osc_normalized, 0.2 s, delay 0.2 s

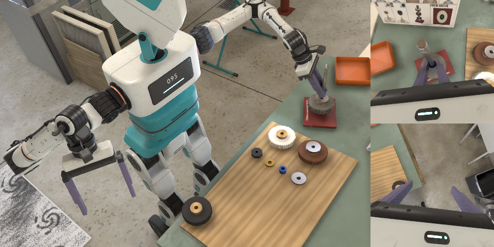R 367 -443 340, 31 -14 -94, -42 -91 0, 128. L 472 476 128, 47 17 -87, 34 -94 0, 24. Camera 982 -548 1166, -57 39 -72, 68 72 -15

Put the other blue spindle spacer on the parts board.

[0.000, 0.000, 0.000, 0.000, 0.000, 0.000, -1.00, -0.004, -0.003, 0.097, 0.000, 0.000, 0.000, 0.71]
